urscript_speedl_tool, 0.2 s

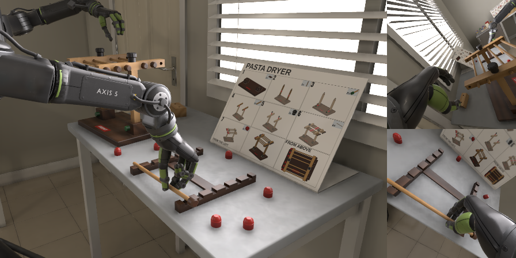R -55 366 663, -21 97 -15, 77 26 58, 6, tips 15 38 125, 21 59 126, 4 59 124, -10 40 66, -22 39 60. L -328 63 1386, 35 91 -23, -76 42 50, 46, tips 15 -16 124, 23 -77 125, 6 -77 125, -10 -40 66, -21 -39 59. Base. Camera 401, 0 33 95, 100 0 0

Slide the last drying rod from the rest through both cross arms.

speedl(in_tool([0.001, -0.003, -0.007, 0.00, 0.00, 0.00]), a=5) # right
rq_move(255) # right
set_thumb([0.000, 0.000, 0.000]) # right
set_index([0.000, 0.000, 0.000]) # right
set_middle([0.000, 0.000, 0.000]) # right
set_ring([0.000, 0.000, 0.000]) # right
set_little([0.000, 0.000, 0.000]) # right
speedl(in_tool([0.000, 0.000, 0.000, 0.00, 0.00, 0.00]), a=5) # left
rq_move(132) # left
set_thumb([0.000, 0.000, 0.000]) # left
set_index([0.000, 0.000, 0.000]) # left
set_middle([0.000, 0.000, 0.000]) # left
set_ring([0.000, 0.000, 0.000]) # left
set_little([0.000, 0.000, 0.000]) # left
set_base([0.000, 0.000, 0.00])
